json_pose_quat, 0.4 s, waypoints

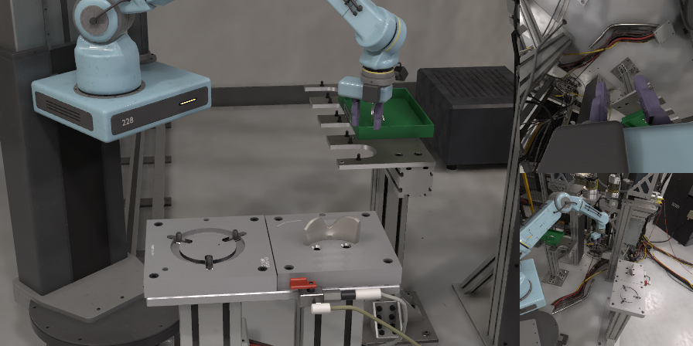R 666 219 868, 0 0 -100, -95 -30 0, 36. Base. Camera 1636 -1135 1508, -63 66 -42, 72 69 0
{"arm": {"position": [0.666, 0.219, 0.868], "rotation": [0.000, 0.806, -0.592, -0.001], "gripper": 0.036}, "base": [0.000, 0.000, 0.000]}

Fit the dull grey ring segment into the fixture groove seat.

{"arm": {"rotation": [0.001, 0.806, -0.592, -0.001]}, "base": [0.000, 0.000, -0.152]}
